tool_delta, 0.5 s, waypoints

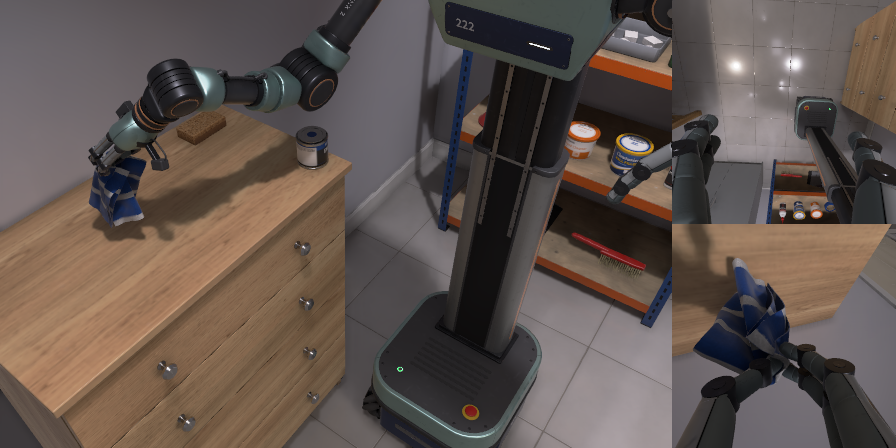R -421 651 857, -70 71 11, -46 -32 -83, 0, tips 0 -9 145, 12 4 147, -12 4 146. L 396 477 513, 0 100 0, -80 0 60, 126, tips 0 75 145, 12 -74 147, -12 -74 147. Camera 854, -1 68 73, 100 1 0

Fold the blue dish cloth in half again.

R499500502t500519490i500484492m500485493 L501500500
